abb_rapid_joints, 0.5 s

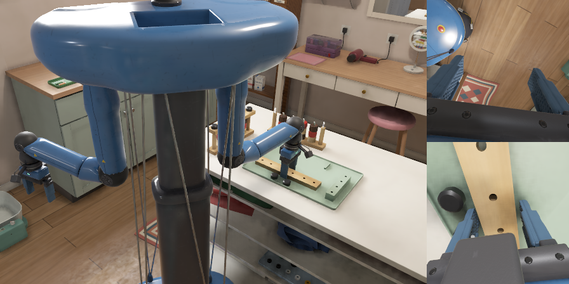R joints 70 -6 107 0 -101 -106, 190 -512 821, 0 0 -100, 59 -81 0, 62. L joints 62 -9 118 0 -109 -102, 220 472 864, 0 0 -100, 64 77 0, 94. Torso joints 721. Base. Camera -1007 152 1768, 82 -23 -52, -26 -97 2
T_ROB_R: MoveAbsJ [69.9,-6.1,107.2,0.2,-101.1,-105.7], vmax, fine, tool0;
T_ROB_R: g_MoveTo 61.5;
T_ROB_L: MoveAbsJ [61.5,-9.2,117.8,0.2,-108.6,-101.6], vmax, fine, tool0;
T_ROB_L: g_MoveTo 94.0;
Set_torso [720.9];
Set_base [0.0,0.0,0.0];

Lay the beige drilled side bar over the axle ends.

T_ROB_R: MoveAbsJ [69.8,-6.2,107.2,0.2,-101.1,-105.6], vmax, fine, tool0;
T_ROB_R: g_MoveTo 39.5;
Set_base [0.0,0.1,0.0];
